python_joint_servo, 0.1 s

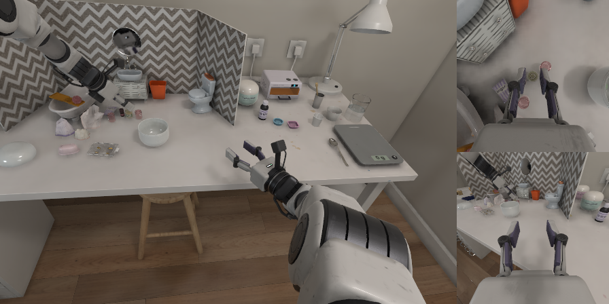R joints 76 -17 33 110 -64 38, 694 160 872, 26 96 -4, 97 -26 0, 52. L joints 95 40 50 54 -27 90, 678 630 814, 58 -4 -81, -7 -100 0, 27. Torso joints 692. Camera 230 -96 1326, 64 40 -66, 60 -80 10
right.servo_j([1.324, -0.305, 0.570, 1.928, -1.117, 0.666])
right.gripper.move(0.052)
left.servo_j([1.661, 0.705, 0.878, 0.936, -0.466, 1.563])
left.gripper.move(0.027)
torso.move(0.692)

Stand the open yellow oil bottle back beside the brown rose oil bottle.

right.servo_j([1.326, -0.305, 0.573, 1.930, -1.118, 0.664])
left.servo_j([1.692, 0.716, 0.912, 0.921, -0.453, 1.556])
